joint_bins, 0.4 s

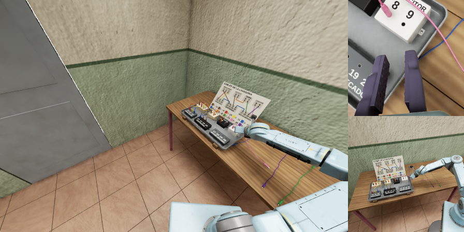R joints 79 73 81 116 74 -55 79, 591 -247 157, 71 -11 -70, -14 -99 1, 20. Torso joints 584. Base. Camera 24 190 741, 76 5 -65, 6 -100 0

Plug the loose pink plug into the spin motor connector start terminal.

131 112 121 103 230 124 21 71 127 128 128 128
